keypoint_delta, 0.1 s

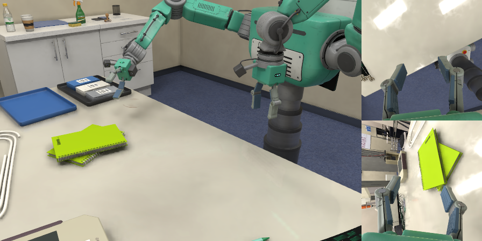R -257 403 1097, -30 41 -86, 13 91 38, 74. L 225 349 777, 0 100 0, -40 0 92, 59. Base. Camera 546, 0 44 90, 100 1 0

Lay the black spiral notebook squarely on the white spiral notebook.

done
